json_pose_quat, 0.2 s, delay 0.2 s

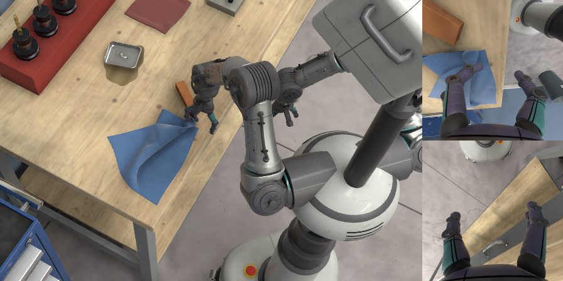R 274 30 905, 0 0 -100, 0 100 0, 83, tips 0 -50 96, 8 49 97, -8 49 97. L 291 242 948, -19 12 -97, -79 -60 8, 49, tips 0 35 96, 8 -17 96, -8 -33 96. Camera -440 510 2334, 43 -18 -88, -29 -96 5
{"right": {"position": [0.274, 0.030, 0.905], "rotation": [0.000, 0.000, 1.000, 0.000], "gripper": 0.083, "thumb": [0.000, -0.050, 0.096], "index": [0.008, 0.049, 0.097], "middle": [-0.008, 0.049, 0.097]}, "left": {"position": [0.291, 0.242, 0.948], "rotation": [0.012, -0.888, 0.446, 0.114], "gripper": 0.049, "thumb": [0.000, 0.035, 0.096], "index": [0.008, -0.017, 0.096], "middle": [-0.008, -0.033, 0.096]}}

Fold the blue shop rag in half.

{"left": {"position": [0.305, 0.250, 0.950], "rotation": [-0.052, -0.903, 0.418, 0.079], "gripper": 0.028, "thumb": [0.000, 0.020, 0.096], "middle": [-0.008, -0.022, 0.096]}}
